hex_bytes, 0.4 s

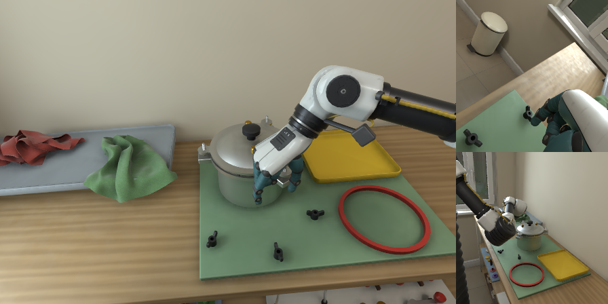R 77 401 367, 0 100 0, -92 0 -38, 41, tips 15 8 125, 15 85 126, 6 43 74, -10 40 66, -21 39 60. Base. Camera 1321, -3 62 78, 100 5 0

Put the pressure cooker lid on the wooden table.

472783588805802A00943800800800800800800800800800800800800800800800800800800
